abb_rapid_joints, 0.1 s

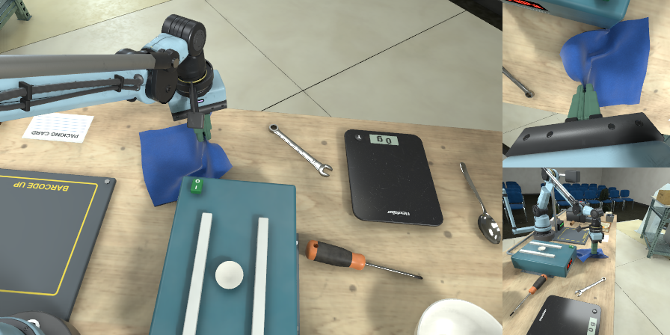R joints -22 34 123 -2 88 -46, 428 160 971, 5 -2 -100, -92 38 -5, 4. Camera 199 -207 1481, 40 40 -83, 75 -66 5
MoveAbsJ [-21.5,34.0,123.2,-2.2,87.8,-46.3], vmax, fine, tool0;
g_MoveTo 3.9;

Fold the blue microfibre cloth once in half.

MoveAbsJ [-28.0,26.1,127.6,-7.1,84.3,-39.3], vmax, fine, tool0;
g_MoveTo 0.0;
